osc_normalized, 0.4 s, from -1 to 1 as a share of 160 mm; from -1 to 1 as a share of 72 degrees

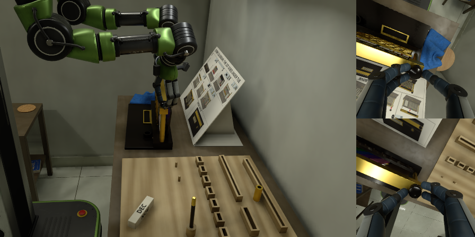R 501 -93 986, 1 0 -100, 49 -87 1, 26, tips 0 -24 145, 12 19 147, -12 19 146. L 512 228 985, 0 -1 -100, -24 97 -1, 23, tips 0 22 144, 12 -19 146, -12 -19 146. Base. Camera 386 -996 1423, 16 86 -48, 99 -14 7

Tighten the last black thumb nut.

[-0.007, 0.000, 0.000, 0.002, -0.004, 0.000, 0.57, 0.000, 0.000, 0.000, 0.000, 0.018, 0.000, 0.000, 0.018, 0.000, -0.004, 0.000, 0.002, 0.000, 0.000, 0.000, 0.67, 0.000, 0.000, 0.000, 0.000, 0.000, 0.000, 0.000, 0.000, 0.000, 0.000, 0.000, 0.000]
